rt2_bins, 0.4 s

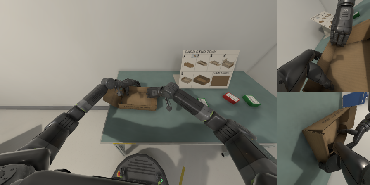R 563 -59 29, 68 -18 -71, -4 96 -27, 30, tips 16 32 124, 21 82 125, 4 73 126, -14 69 122, -28 89 109. L 587 108 34, 22 -26 -94, -61 72 -34, 96, tips 16 11 122, 21 -108 123, 4 -106 125, -13 -107 121, -28 -104 102. Base. Head 6 46. Camera 92 9 571, 66 8 -75, 11 -99 -1

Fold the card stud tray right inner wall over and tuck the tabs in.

0 128 128 128 128 128 128 255 130 143 120 130 114 128 129 123 126 130 117 123 128 128 128 128 128 128 128 128 128 19 129 128 129 128 128 128 128 128 128 128 128 128 128 128 128 128 128 128 128 128
